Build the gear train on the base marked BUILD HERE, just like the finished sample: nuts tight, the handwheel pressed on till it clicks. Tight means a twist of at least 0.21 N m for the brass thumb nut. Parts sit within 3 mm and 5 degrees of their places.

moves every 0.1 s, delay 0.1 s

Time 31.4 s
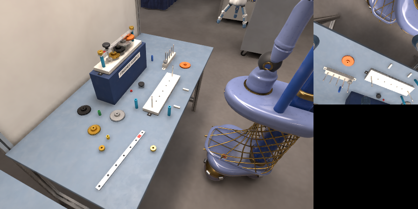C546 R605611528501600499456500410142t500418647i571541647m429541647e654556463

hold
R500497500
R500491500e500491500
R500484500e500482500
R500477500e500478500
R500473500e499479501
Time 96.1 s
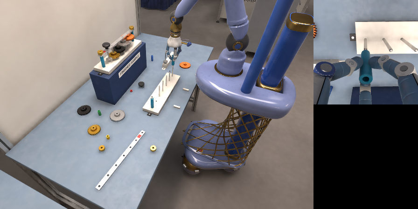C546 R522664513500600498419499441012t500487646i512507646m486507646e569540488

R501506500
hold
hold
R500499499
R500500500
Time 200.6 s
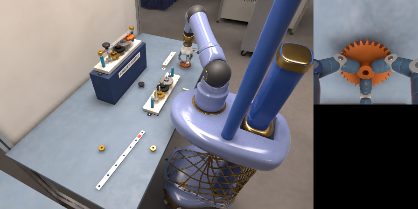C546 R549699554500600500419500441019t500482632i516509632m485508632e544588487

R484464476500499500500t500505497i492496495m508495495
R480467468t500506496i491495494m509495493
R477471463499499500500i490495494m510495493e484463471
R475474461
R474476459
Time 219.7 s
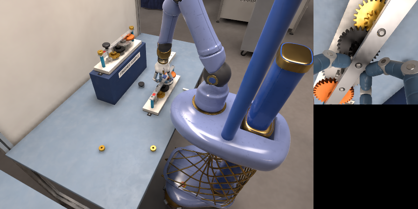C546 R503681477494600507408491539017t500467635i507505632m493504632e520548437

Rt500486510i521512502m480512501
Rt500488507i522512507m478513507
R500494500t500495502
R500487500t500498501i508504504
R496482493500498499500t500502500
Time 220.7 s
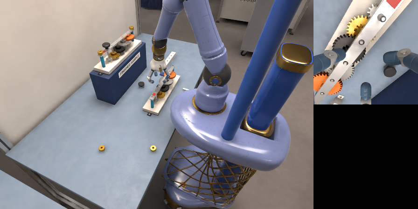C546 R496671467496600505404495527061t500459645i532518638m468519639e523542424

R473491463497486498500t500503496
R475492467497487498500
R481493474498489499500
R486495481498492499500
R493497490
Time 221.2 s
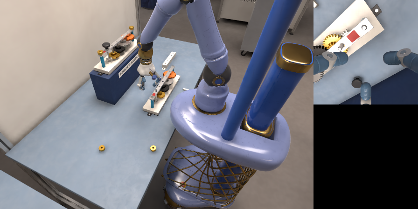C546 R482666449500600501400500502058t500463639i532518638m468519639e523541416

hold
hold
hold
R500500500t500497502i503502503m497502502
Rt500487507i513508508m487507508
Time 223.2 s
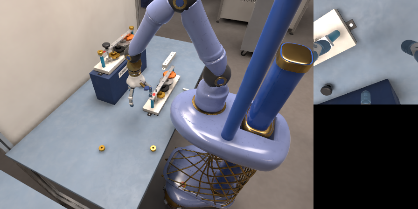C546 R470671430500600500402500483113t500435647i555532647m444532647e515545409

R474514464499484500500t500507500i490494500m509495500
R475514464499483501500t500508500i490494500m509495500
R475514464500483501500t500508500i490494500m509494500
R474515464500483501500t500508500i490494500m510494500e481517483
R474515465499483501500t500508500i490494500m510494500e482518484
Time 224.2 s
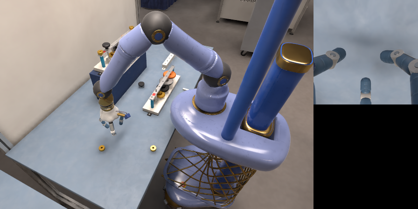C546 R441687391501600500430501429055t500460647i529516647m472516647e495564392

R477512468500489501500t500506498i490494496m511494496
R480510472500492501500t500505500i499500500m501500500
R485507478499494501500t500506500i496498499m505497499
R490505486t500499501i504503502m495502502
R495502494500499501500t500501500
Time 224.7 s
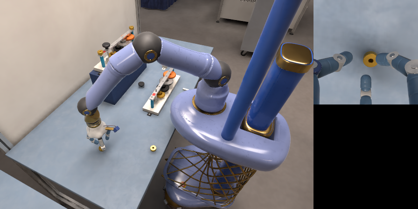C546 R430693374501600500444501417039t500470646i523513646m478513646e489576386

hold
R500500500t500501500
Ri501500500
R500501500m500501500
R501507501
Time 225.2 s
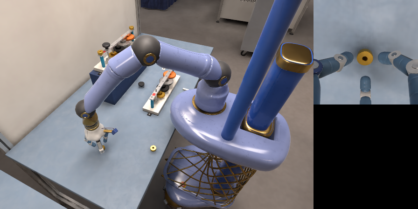C546 R429694373501600500445500417043t500470646i525515647m474514647e488578385

R501515502
R500516501
R500513501
R500507500
hold
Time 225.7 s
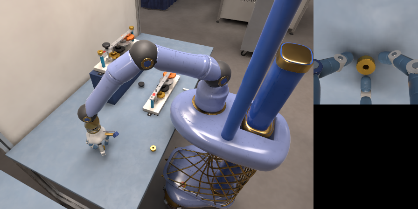C546 R429701373501600500445500417044t500470646i526515647m474515647e486582385

hold
hold
Rt500505500i495497500m505497500
hold
Rt500505500m505497500
Rt500505500i495497500m505497500
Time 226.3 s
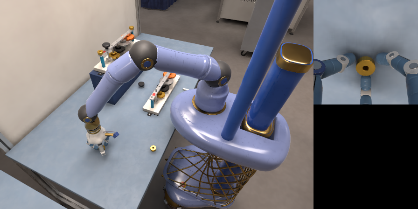C546 R429701373501600500445500417035t500474646i522513647m478513647e486582385

Rt500505500i495497500m505497500
Rt500505500i495497500m505497500
Rt500500501i498499500m501499499
Rt500504498i493496497m507496496
Rt500510495i487493493m513492493
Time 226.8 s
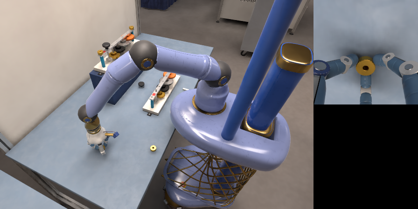C546 R429701373501600500445500417027t500478647i518511647m481511647e486582385

Rt500514493i483490490m518490490
Rt500513494m517490491
hold
Rt500512495i485491492
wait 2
R501491501
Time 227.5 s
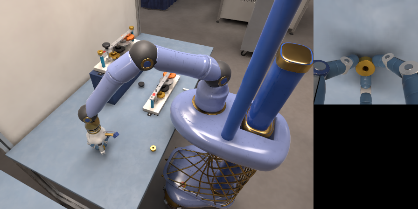C546 R429701373501600500445500417024t500480646i517510646m483510646e486582385

R503482503499499500500
R512477513499495500500
R521475524500491500500
R529475532500485500500e519464519
R534477536500480500500e521465523
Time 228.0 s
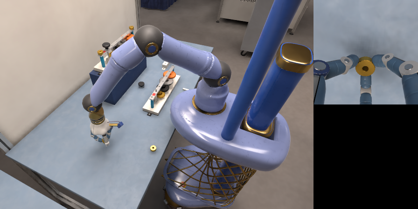C546 R435691380500600499453499412024t500480646i517510646m483510646e490572389

R537479538501477499500
R538481539501475499500
R538482540500473499500
R537482540500472499500
R536481540500471499500
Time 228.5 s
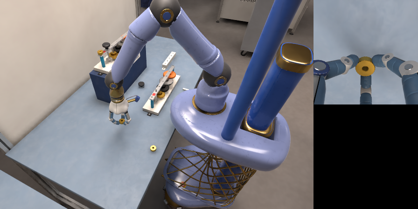C546 R454680401500600499497499400024t500479646i517510646m483510646e503554405

R537482540501471499500
R536482539501473499500
R536482539500474499500
R537482540500475499500m515489492
R537484539500478499500
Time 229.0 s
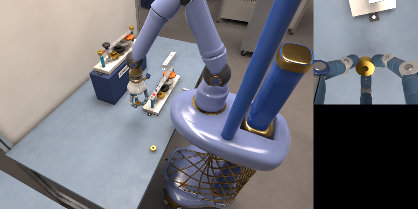C546 R474670423500600499547499412024t500479646i517509646m483510646e520543419

R534488535501483499500
R529493531501487499500
R520502521500492499500
R511508512
R504507505
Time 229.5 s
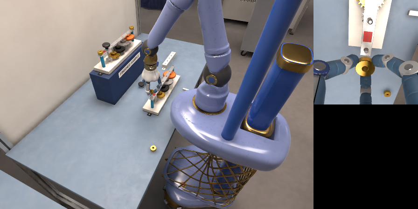C546 R488667438500600499568499426024t500479646i517510646m482510646e534538424

hold
hold
hold
R499502500501493500500
R500505501501486500500
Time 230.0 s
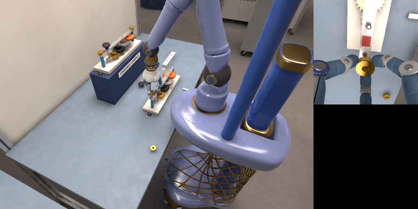C546 R489669439501600500568499427024t500479646i517510646m482510646e533539426

R500506501500483500500
R500506500500483500500
R500506500500485500500
R500506500500488500500
R500507500500493500500
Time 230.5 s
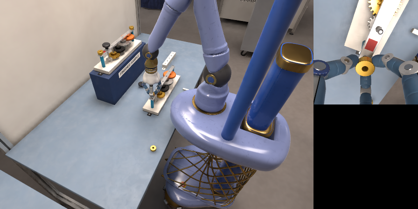C546 R489672439501600500587499450024t500479646i517510646m482510646e531540428

R500506500
R500504500e499502506
R500501500500500501500
hold
hold
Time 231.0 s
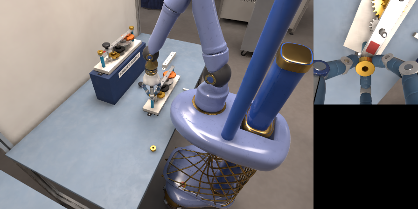C546 R489674439500600501589500454024t500479646i517510646m482510646e529542431

R500500500500508500500
R500500500500518500500
R500500500500534500500
R500500500500549500500
R500500500500556499500
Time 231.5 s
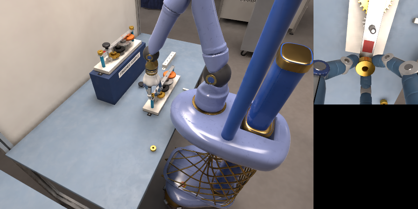C546 R489674439500600500557500418024t500479646i517509646m483510646e528541428

R500500500500557499500t500513494
R500500501500557500500
R500500501500556500500
R500499501500556500500
R500499501500557500500
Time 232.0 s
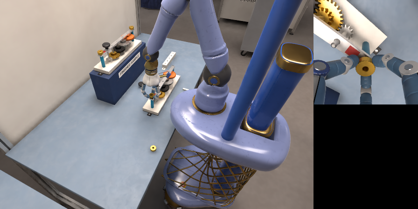C546 R489674439501600500466500406024t500480646i517510646m483511647e526541424

R500499501500557500500m515487491e494500487
R500499501500556500500
R500499501500557500500
R501499501500557500500
R501499501500556500500
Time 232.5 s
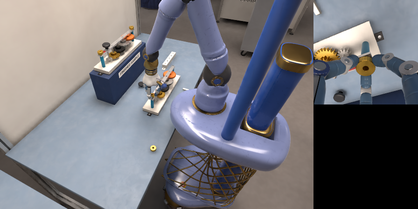C546 R490674439500600499401500485024t500480646i517510646m483511646e524541418

R501499501500557500500
R501499501500557500500
R501499500500556500500
R501499500500557500500e494503484
R501499500500556500500
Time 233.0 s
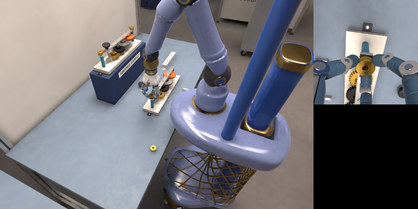C546 R489674439499600500439500579024t500480646i517509646m483510646e521542412

R501499500500556500500i484492492m514487492
R501499500500557500500
R501499500500557500500
R501499500500556500500
R501499500500556500500e491507479
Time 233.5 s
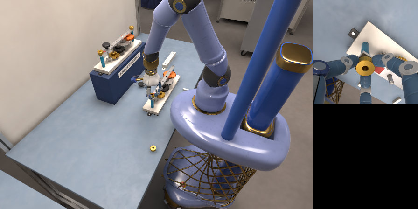C546 R489674438499600500540500592024t500479646i517509646m483510647e517544404

R501499499500557500500
R500499499500556500500
R500499499500557500500
R500499500500557499500
R500498500500552500500
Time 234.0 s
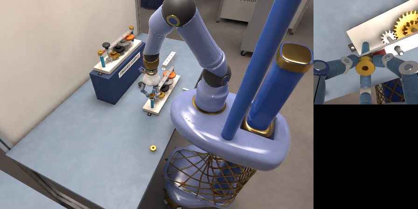C546 R489674439500600500600500509024t500479646i517510646m482510647e512549393

R500498500501533500500
hold
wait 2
R500500500500500500500
hold
R500499500
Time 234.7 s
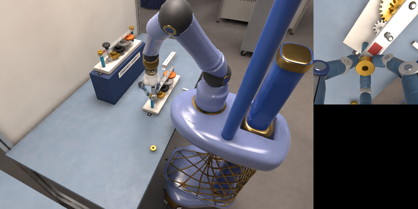C546 R489675439501600501595500470024t500479646i516510646m482510647e510552387

hold
R500499500500499500500t500508497i491495496m509493495
R500499500500497500500t500501499i498499499m502499499
R500499500500488500500t500499500i501500500m499500500
R500499500500467500500t500499500i501500500m499501500
R500499500500450500500t500498500i502501500m499501500
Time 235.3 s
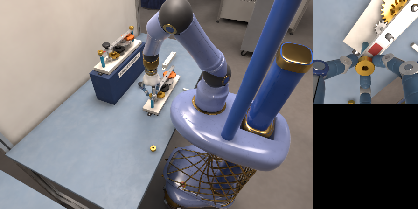C546 R489674439501600501597500478027t500478646i517511647m481510647e510552388

R500499500500443500500t500498500m498502500
R500499500500442500500t500495500i505503500m496503500
R500500500500442500500t500497500i504502500
R500500500499443500500m498502499
R500499500499443500500
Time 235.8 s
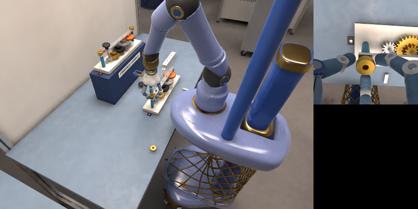C546 R489674438500600501569499572036t500473646i522513647m477513647e516546399

R500499500500443500500i501500500
R501500500500443500500
R500500500500443500500e505497512
R500500501500443500500
R500500500500443500500
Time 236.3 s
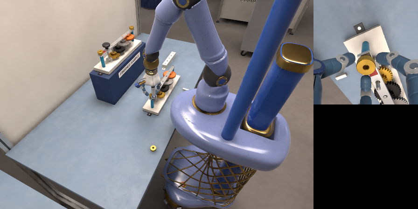C546 R490674438499600500469500595038t500473646i523513647m477514646e520543408

R500499500500443500500
R500499500500443500500
R500500500500442500500
R500500500500443499500
R500500500500443499500
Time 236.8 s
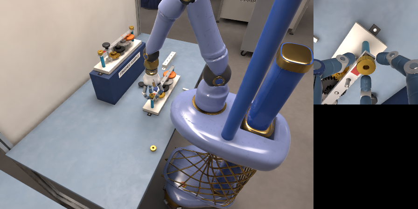C546 R490674439499600500401499517038t500473646i523513647m477514646e523541416

R500500500500442500500
R500500500499443500500
R501500500500443500500
R500500500500443500500e504500507
R500499500500443500500
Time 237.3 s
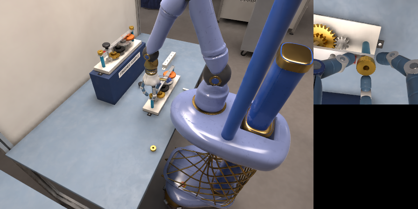C546 R489674440500600499439500421038t500473646i523513647m477514646e526541422

R500499500500443500500
R500500500500443500500
R500500500500443500500
R500500500500442500500
R500500500500442500500
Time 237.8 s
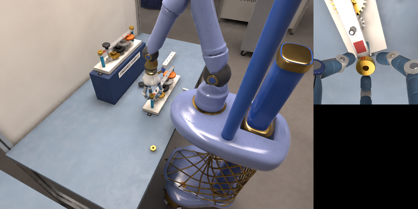C546 R489674439501600500541500409038t500473646i523513647m477514646e528541427

R500500500500452500500
R500499500500474500500
hold
hold
hold
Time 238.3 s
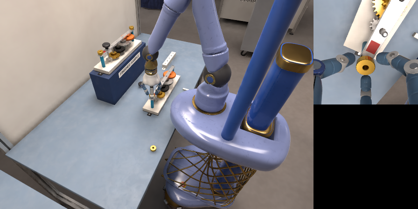C546 R488674439501600501589500455038t500473646i523513647m477514646e530542431

R500500501500502500500t500504500i495497500m503498500
R500500500500504500500t500505500m504498500
R500500500500506500500i495497499m504498500
R500500500500510500500t500505500i495497499m504498500
R500500500500528500500t500505500i495497500m504497500
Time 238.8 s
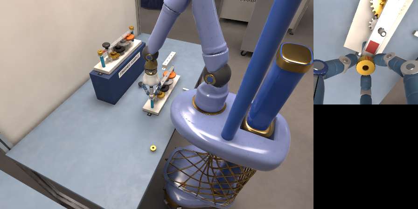C546 R488674439501600501586500450029t500477646i519511647m480512646e529542431

R500500500500547500500t500499500i499500500m501499500
R500500500500556500500t500504498i493498497m505496497
R500500500500557500500t500509495i487494493m511492494
R500500500500557500500t500514494i483492491m516489491
R500500500500557500500m515489492
